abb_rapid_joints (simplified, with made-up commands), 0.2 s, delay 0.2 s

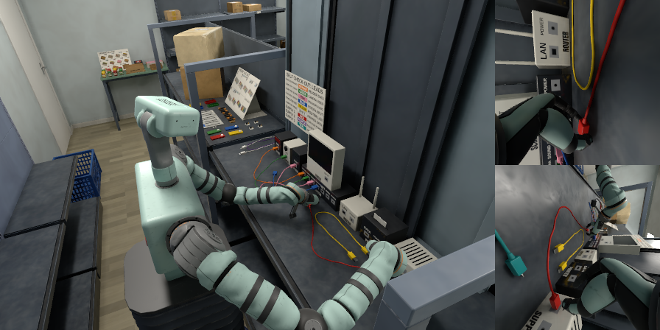R joints 41 54 -27 80 111 -65 -75, 587 -288 86, 63 1 -77, -1 100 0, 14, tips 13 21 104, 13 58 105, 5 37 62. L joints 39 8 -33 83 14 -102 40, 562 117 11, 20 61 -77, -95 31 0, 14, tips 13 -21 104, 13 -59 105, 5 -37 62. Torso joints 386. Base. Camera -9 -773 882, 27 80 -53, 93 -36 -7
T_ROB_R: MoveAbsJ [40.5,54.3,-27.1,80.1,111.2,-65.2,-75.0], v10, fine, tool0;
T_ROB_R: g_MoveTo 13.6;
T_ROB_R: Set_thumb [13.1,21.2,104.5];
T_ROB_R: Set_index [12.9,58.0,105.4];
T_ROB_R: Set_middle [5.5,36.7,62.4];
T_ROB_L: MoveAbsJ [39.4,7.5,-32.8,83.1,13.5,-102.2,39.6], v10, fine, tool0;
T_ROB_L: g_MoveTo 14.2;
T_ROB_L: Set_thumb [12.8,-20.9,104.1];
T_ROB_L: Set_index [13.0,-58.6,105.1];
T_ROB_L: Set_middle [5.1,-36.7,61.9];
Set_torso [386.0];
Set_base [0.0,0.0,0.0];

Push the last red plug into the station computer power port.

T_ROB_R: g_MoveTo 14.0;
T_ROB_R: Set_thumb [13.4,21.0,104.6];
T_ROB_R: Set_index [12.9,57.2,105.4];
T_ROB_R: Set_middle [5.4,36.8,62.6];
T_ROB_L: g_MoveTo 6.9;
T_ROB_L: Set_thumb [12.8,-25.9,104.1];
T_ROB_L: Set_index [13.0,-53.6,105.1];
T_ROB_L: Set_middle [4.7,-37.0,61.8];
Set_base [0.2,0.0,0.0];
